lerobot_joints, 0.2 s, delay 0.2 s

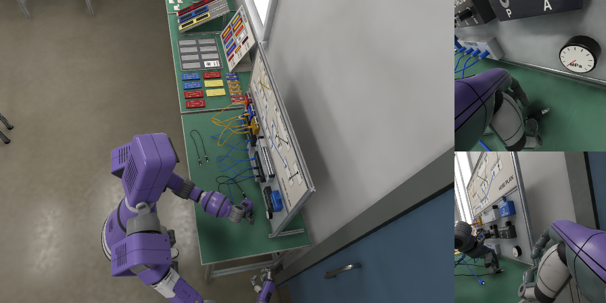R joints 59 46 -80 36 1 77 102, 475 -264 120, -10 86 -50, 80 37 47, 12, tips 18 28 106, 18 66 108, 6 43 74, -10 40 66. L joints 38 -1 -39 70 -21 -83 98, 523 55 10, 18 -12 -98, -57 -82 0, 12, tips 18 -27 106, 18 -66 108, 6 -43 74, -10 -40 66. Torso joints 526. Base. Camera 167 -446 1576, 17 50 -85, 98 -19 8
{"right_j1.pos": 58.6, "right_j2.pos": 46.0, "right_j3.pos": -79.6, "right_j4.pos": 36.5, "right_j5.pos": 0.9, "right_j6.pos": 76.6, "right_j7.pos": 102.4, "right_grip.pos": 12, "right_thumb_x.pos": 17.6, "right_thumb_y.pos": 28.0, "right_thumb_z.pos": 106.1, "right_index_x.pos": 17.7, "right_index_y.pos": 66.2, "right_index_z.pos": 107.8, "right_middle_x.pos": 6.5, "right_middle_y.pos": 43.3, "right_middle_z.pos": 73.8, "right_ring_x.pos": -10.0, "right_ring_y.pos": 39.9, "right_ring_z.pos": 66.1, "left_j1.pos": 38.2, "left_j2.pos": -0.9, "left_j3.pos": -39.5, "left_j4.pos": 70.1, "left_j5.pos": -21.5, "left_j6.pos": -83.2, "left_j7.pos": 98.1, "left_grip.pos": 13, "left_thumb_x.pos": 17.5, "left_thumb_y.pos": -27.3, "left_thumb_z.pos": 106.3, "left_index_x.pos": 17.8, "left_index_y.pos": -66.1, "left_index_z.pos": 108.0, "left_middle_x.pos": 6.2, "left_middle_y.pos": -43.4, "left_middle_z.pos": 74.2, "left_ring_x.pos": -9.9, "left_ring_y.pos": -40.0, "left_ring_z.pos": 65.9, "t1.pos": 525.8, "forward.pos": 0.0, "left.pos": 0.0, "turn_left.pos": 0.0}

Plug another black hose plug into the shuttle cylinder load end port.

{"right_j1.pos": 58.6, "right_j2.pos": 46.0, "right_j3.pos": -79.6, "right_j4.pos": 36.5, "right_j5.pos": 0.9, "right_j6.pos": 76.6, "right_j7.pos": 102.4, "right_grip.pos": 12, "right_thumb_x.pos": 17.6, "right_thumb_y.pos": 27.9, "right_thumb_z.pos": 106.1, "right_index_x.pos": 17.7, "right_index_y.pos": 66.2, "right_index_z.pos": 107.8, "right_middle_x.pos": 6.5, "right_middle_y.pos": 43.2, "right_middle_z.pos": 73.2, "right_ring_x.pos": -10.0, "right_ring_y.pos": 39.8, "right_ring_z.pos": 65.5, "left_j1.pos": 37.8, "left_j2.pos": -1.1, "left_j3.pos": -39.4, "left_j4.pos": 68.2, "left_j5.pos": -21.6, "left_j6.pos": -80.8, "left_j7.pos": 99.1, "left_grip.pos": 13, "left_thumb_x.pos": 17.5, "left_thumb_y.pos": -27.2, "left_thumb_z.pos": 106.3, "left_index_x.pos": 17.8, "left_index_y.pos": -66.1, "left_index_z.pos": 107.9, "left_middle_x.pos": 6.2, "left_middle_y.pos": -43.4, "left_middle_z.pos": 74.3, "left_ring_x.pos": -9.9, "left_ring_y.pos": -40.2, "left_ring_z.pos": 65.4, "t1.pos": 525.8, "forward.pos": 0.0, "left.pos": 0.0, "turn_left.pos": 0.0}
